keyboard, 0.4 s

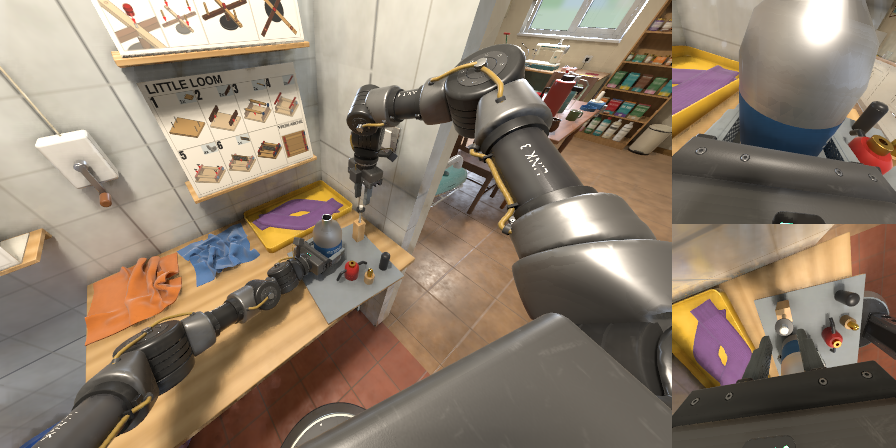R 86 454 582, 0 100 0, 54 0 -84, 35. L -20 604 509, 64 17 75, 76 0 -65, 92. Base. Head -22 45. Camera 669, 0 70 71, 100 0 0

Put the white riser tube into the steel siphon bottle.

R> f8 s1 j1 x9 L> a1 r1 s1 x12
